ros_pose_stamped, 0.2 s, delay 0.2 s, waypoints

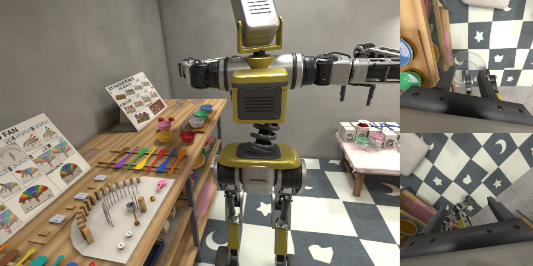R 266 -420 166, 0 0 -100, -60 -80 0, 95. L 481 117 122, 0 0 -100, -28 -96 0, 53. Base. Camera -876 5 552, 87 23 -43, 21 -97 -9
right_pose: {position: {x: 0.2658, y: -0.4196, z: 0.1664}, orientation: {x: 0.949, y: -0.315, z: 0.003, w: 0.001}}
right_gripper: {position: 0.0947}
left_pose: {position: {x: 0.4815, y: 0.1171, z: 0.1223}, orientation: {x: -0.990, y: 0.143, z: -0.002, w: 0.000}}
left_gripper: {position: 0.0527}
base: {forward: 0.0000, left: 0.0000, turn_left: 0.000}

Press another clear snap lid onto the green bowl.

right_pose: {position: {x: 0.2661, y: -0.4191, z: 0.1666}, orientation: {x: 0.949, y: -0.315, z: 0.002, w: 0.002}}
left_pose: {position: {x: 0.4812, y: 0.1180, z: 0.1223}, orientation: {x: -0.990, y: 0.143, z: -0.003, w: 0.000}}
left_gripper: {position: 0.0428}
base: {forward: 0.0187, left: 0.0025, turn_left: 0.216}
